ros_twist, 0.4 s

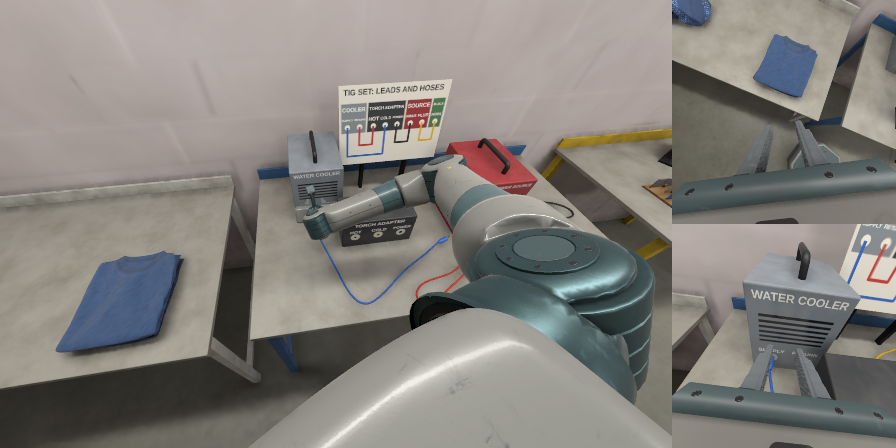R 684 -379 990, 74 -42 -52, -50 -87 -1, 40. L 481 418 1220, 35 -16 -92, 2 -98 18, 42. Base. Head -37 50. Camera 116 -45 1648, 51 -39 -77, -60 -80 0

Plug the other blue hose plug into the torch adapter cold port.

right_twist: {linear: {x: -0.174, y: -0.159, z: 0.034}, angular: {x: 0.04, y: 0.05, z: -0.32}}
right_gripper: {position: 0.037}
left_twist: {linear: {x: 0.000, y: -0.001, z: 0.000}, angular: {x: 0.00, y: 0.00, z: 0.00}}
left_gripper: {position: 0.042}
cmd_vel: {linear: {x: 0.000, y: 0.000}, angular: {z: 0.000}}
head: {pan: 0.00, tilt: 0.00}
